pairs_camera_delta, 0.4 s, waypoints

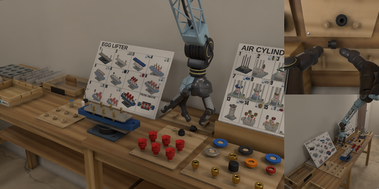R 204 92 1256, 1 93 36, -79 -22 57, 35, tips 0 -30 176, 30 125 157, 0 28 178, -30 122 159. Base. Camera 1381, -1 -93 -36

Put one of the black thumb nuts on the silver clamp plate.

position x=-2 y=+32 z=+12 grip=+1 thumb thumb_x=+0 thumb_y=+0 thumb_z=+0 index index_x=+0 index_y=+0 index_z=+0 middle middle_x=+0 middle_y=-1 middle_z=+0 ring ring_x=+0 ring_y=+3 ring_z=-3 | base forward=+0 left=+0 turn_left=+0.0
